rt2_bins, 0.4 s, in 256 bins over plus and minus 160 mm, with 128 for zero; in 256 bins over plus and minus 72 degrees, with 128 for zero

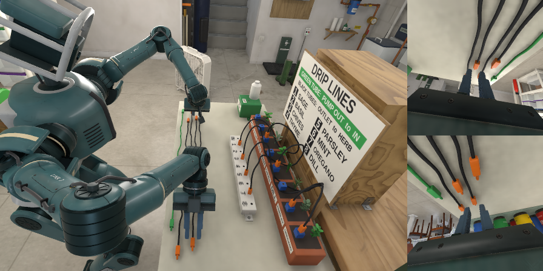R 436 -283 842, 0 -57 -82, 100 0 0, 21. L 438 305 841, 0 57 -82, -100 -1 0, 17. Base. Camera 429 -582 1435, 4 77 -64, 100 -1 6

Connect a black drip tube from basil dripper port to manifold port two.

0 128 127 111 129 129 128 207 128 127 111 128 128 128 216 128 128 128
